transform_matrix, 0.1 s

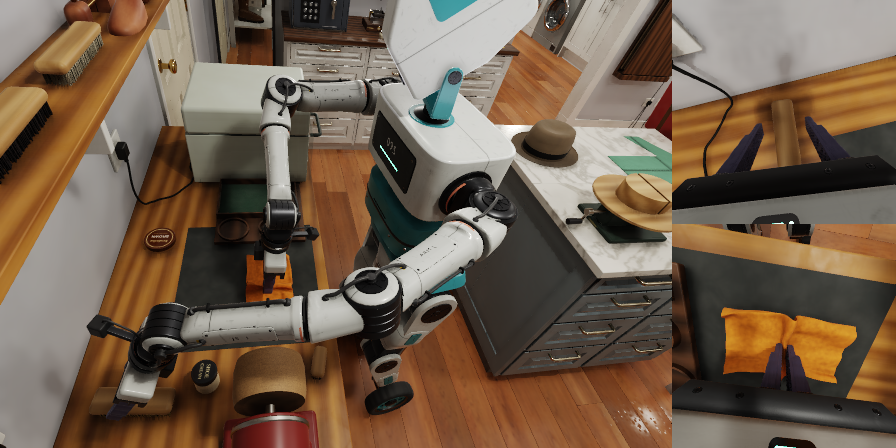R 443 59 15, 12 -1 -99, 16 99 1, 8. L 746 275 87, 46 -13 -88, -26 -96 0, 78. Base. Camera 529 623 830, -29 -65 -71, -95 30 11
right matrix: -0.979 0.162 0.121 0.443 0.162 0.987 -0.014 0.059 -0.121 0.005 -0.993 0.015; gripper: 0.008
left matrix: 0.847 -0.264 0.460 0.746 -0.232 -0.964 -0.126 0.275 0.477 0.000 -0.879 0.087; gripper: 0.078
base: 0.000 0.000 0.000

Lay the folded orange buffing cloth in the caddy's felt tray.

right matrix: -0.979 0.161 0.122 0.444 0.161 0.987 -0.017 0.058 -0.123 0.003 -0.992 0.018; gripper: 0.007
left matrix: 0.848 -0.264 0.460 0.747 -0.232 -0.964 -0.126 0.275 0.477 0.000 -0.879 0.087
